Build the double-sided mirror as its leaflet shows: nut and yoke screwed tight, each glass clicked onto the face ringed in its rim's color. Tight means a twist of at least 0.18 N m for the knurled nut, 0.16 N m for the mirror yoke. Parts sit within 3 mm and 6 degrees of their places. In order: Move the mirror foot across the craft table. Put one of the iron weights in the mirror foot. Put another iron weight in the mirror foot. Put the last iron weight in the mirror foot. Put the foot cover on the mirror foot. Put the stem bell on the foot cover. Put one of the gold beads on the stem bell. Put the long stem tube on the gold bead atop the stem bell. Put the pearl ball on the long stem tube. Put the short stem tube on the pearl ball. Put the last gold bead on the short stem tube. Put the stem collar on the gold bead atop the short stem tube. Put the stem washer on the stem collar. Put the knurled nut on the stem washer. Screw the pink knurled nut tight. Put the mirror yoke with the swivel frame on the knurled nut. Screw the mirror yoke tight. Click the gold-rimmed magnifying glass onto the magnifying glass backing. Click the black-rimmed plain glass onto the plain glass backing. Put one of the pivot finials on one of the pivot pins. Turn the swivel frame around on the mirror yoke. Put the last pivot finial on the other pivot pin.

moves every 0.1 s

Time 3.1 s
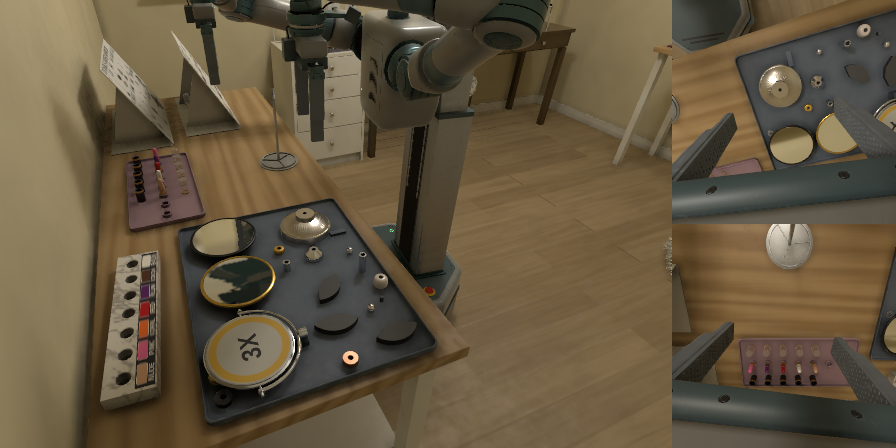C535 R421583536500600500525500403128e426549614 L488584455500600500525500403128e569525431

R501499501 L501499501
R501497502 L501497501
R501493502e500494498 L501492501e498493500
R501486502e500488499 L501485502e498486500
R501478502e500480499 L501478502e498478500
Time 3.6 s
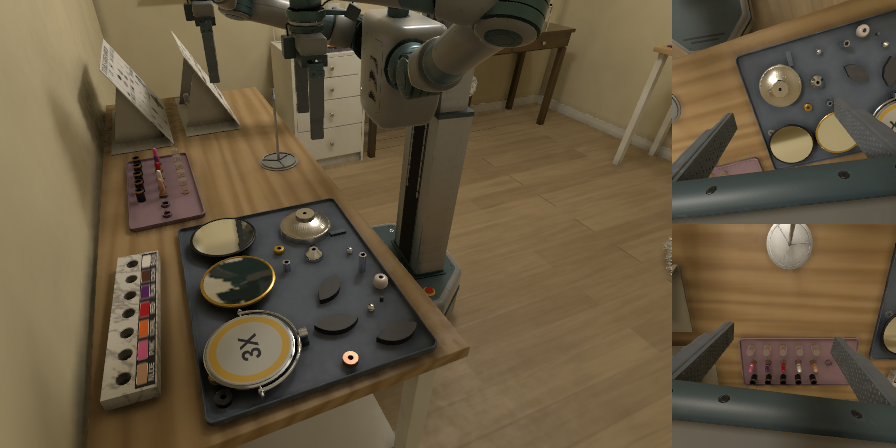C535 R421581536500600500525500403128e426547614 L488582455500600500525500403128e569523431

R501472501e501475498 L501472502e498474501
R501469501e501472497 L501469501e498472501
R501469501e501472497 L501468501e498472501
R501471501e501473498 L501470501e498473500
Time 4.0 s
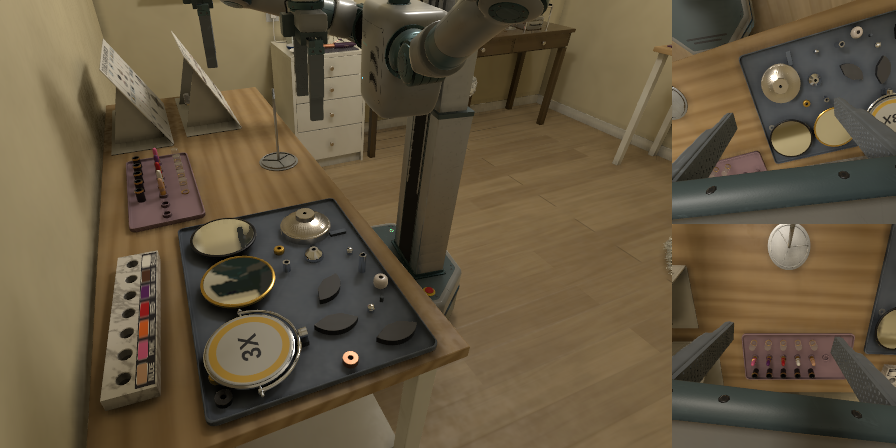C535 R421571536500600500525500403128e426538614 L488572455500600500525500403128e569514432

R501472501e500474498 L501472502e498473500
R501472502e500474498 L501473502e498473500
R501472502e500474499 L501473502e498473500
R501473502e500474499 L501472501e498473500
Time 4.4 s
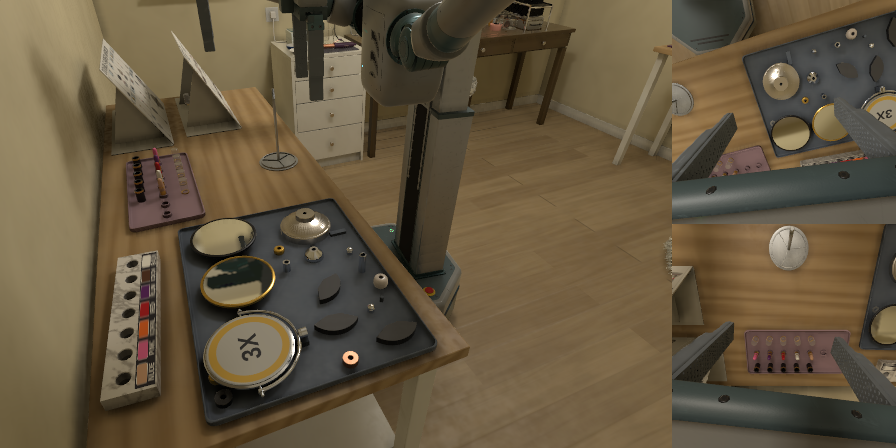C535 R421562536500600500525500403128e426529614 L488563455500600500525500403128e569505432

R501473501e500474498 L501472501e498473500
R501472501e500474498 L501472501e498473500
R501473501e500475498 L501473501e498473500
R501473502e500474498 L501473501e498473500
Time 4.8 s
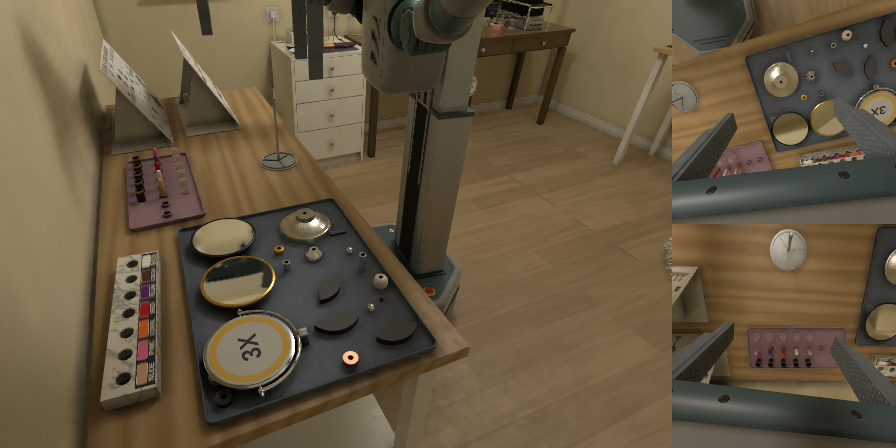C535 R421553536500600500525500403128e426519614 L488554455500600500525500403128e569496432

R501473502e500475499 L501473502e498474500
R501474502e500475499 L501473502e498474500
R501477502e499477499 L501477502e497476499
R501482501e499482499 L501482501e497479498
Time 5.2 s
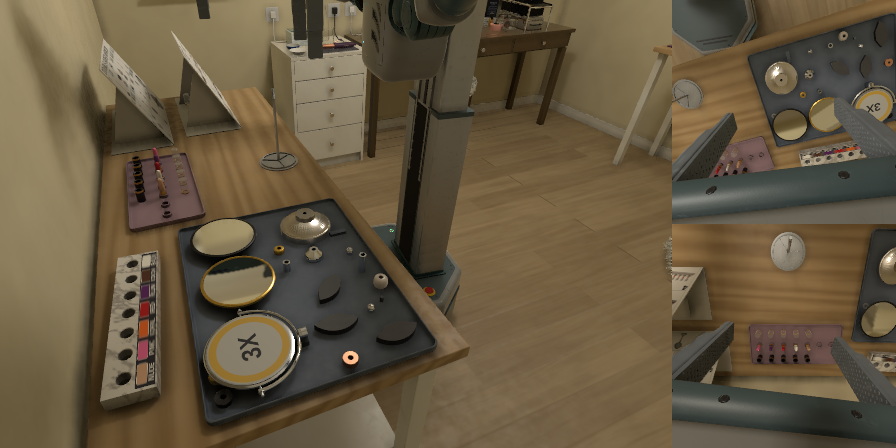C535 R421544536500600500525500403128e426511614 L488545455500600500525500403128e569487432

hold
hold
hold
hold
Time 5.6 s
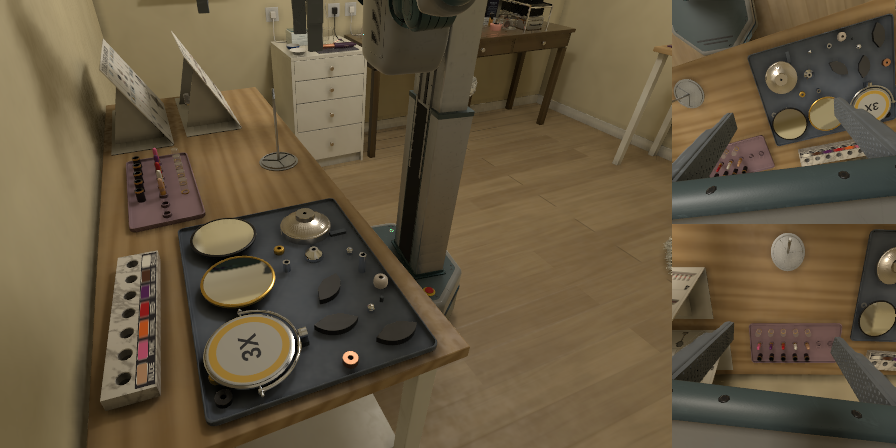C535 R421542536500600500525500403128e426508614 L488543455500600500525500403128e569484431

L501497502
hold
R501498502 L501498502
B499501500
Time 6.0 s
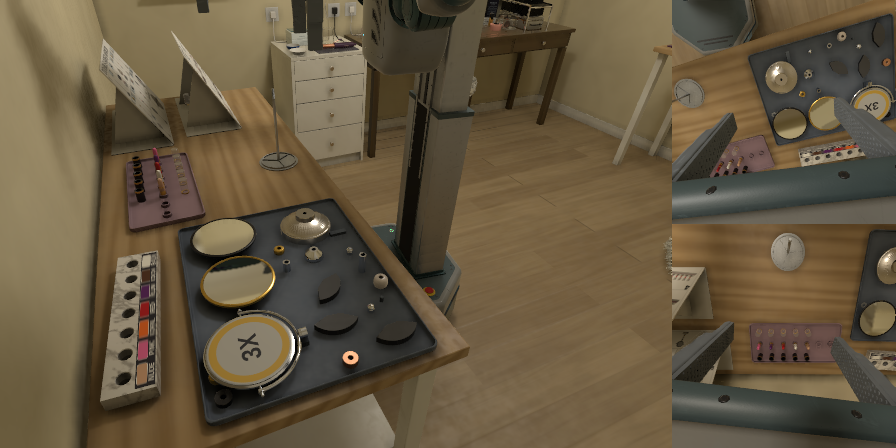C535 R421542536500600500525500403128e426508614 L488543455500600500525500403128e569484431

B498506499
B495513498
B492521496
B490529495
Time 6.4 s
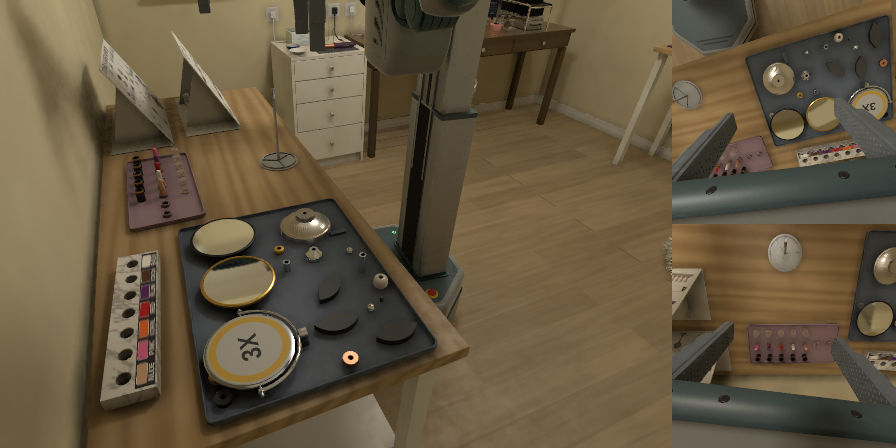C535 R423542533500600500525500403128e429508610 L490543452500600500525500403128e572484427

B488536494
B485542493
B483548492
B481553491
